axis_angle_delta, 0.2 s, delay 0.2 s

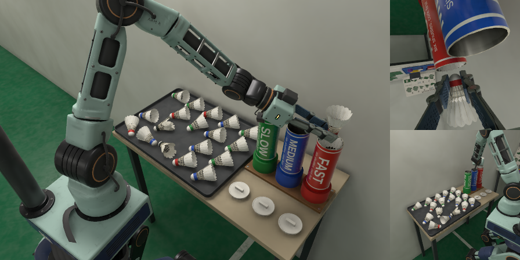R 480 -440 278, 27 -86 -43, 95 30 0, 25. Camera -214 -517 845, 60 46 -66, 56 -82 -6

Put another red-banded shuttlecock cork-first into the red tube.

position: -0.1 0.0 -0.5; rotation: 0.12 0.88 0.46 0.1; gripper: 6.5
